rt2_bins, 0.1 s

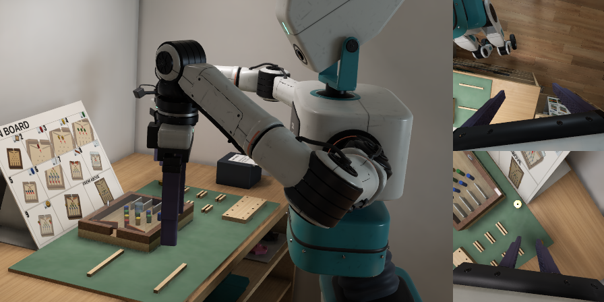R 466 -584 105, 3 4 -100, 41 -91 -3, 40. L 359 361 289, 0 0 -100, 0 100 0, 128. Base. Camera 280 1494 733, 0 -96 -27, -100 -2 7

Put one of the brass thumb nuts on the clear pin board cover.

0 128 118 117 127 129 123 176 128 128 128 128 128 128 0 128 128 128
